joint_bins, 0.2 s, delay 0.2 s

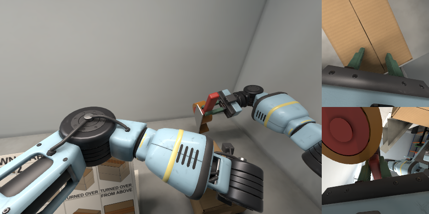R joints 100 32 -68 43 148 -94 66, 613 -191 1054, -20 95 -23, -87 -28 -40, 22. L joints 114 -14 -100 95 63 -77 87, 384 -193 919, 39 -20 -90, -46 -89 0, 55. Torso joints 432. Base. Head 0 34. Camera 188 0 1360, 83 0 -56, 0 -100 0

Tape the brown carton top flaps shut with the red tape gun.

120 116 147 117 120 125 149 0 127 128 127 128 127 129 128 128 130 128 128 128 128 128
